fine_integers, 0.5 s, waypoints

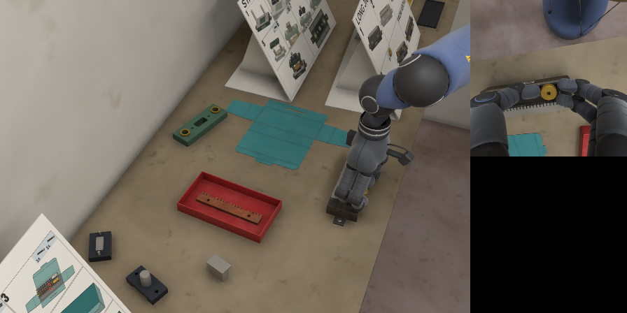R 492 -137 44, -1 0 -100, -12 99 0, 28, tips 0 -26 158, 15 25 160, -15 24 160. Base. Camera 86 670 987, 50 -52 -69, -73 -69 -1
49210,-13703,4409,1963,-31305,-18,2792,0,-2594,15832,1517,2452,15968,-1517,2443,15997,0,0,0

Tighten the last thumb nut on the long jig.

49284,-13767,4486,13119,-28542,-1,2777,0,-2658,15854,1517,2479,15978,-1517,2483,16013,-10,12,0
